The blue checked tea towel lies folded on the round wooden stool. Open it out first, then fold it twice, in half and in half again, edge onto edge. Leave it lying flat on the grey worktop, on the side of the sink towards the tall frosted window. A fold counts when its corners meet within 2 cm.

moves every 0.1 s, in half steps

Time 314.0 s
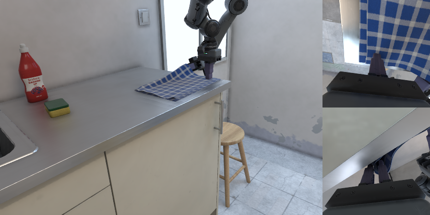C522 R523568530430501429565460436017e597495571 L551574504500600500429500570000e534483434

R529500530500500500497e531498517
R529500530500500500492e532498522 L499502499500500500509
R534496532503500503492e531496523 L497498500
R533494537507500507507e528494523 L493494504500500500533
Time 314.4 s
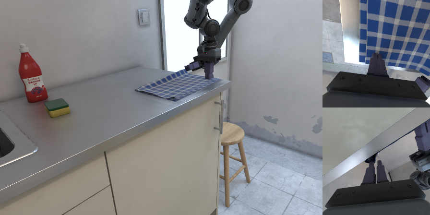C522 R531567538430501429566462435008e604495575 L551573504500600500429500570009e533483434

R533488546514500514500 L489484508
R535484553518500521516 L486476511500500500531
R533486548517500520500 L489478514
R524488536513500516500 L490484510
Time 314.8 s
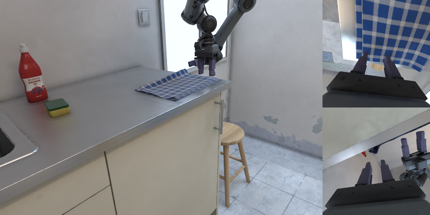C522 R538564548430500429570480431028e611492582 L548569507500600500429500570047e532482435

R514494517508500509500
R504498504 L499498499
hold
hold
hold
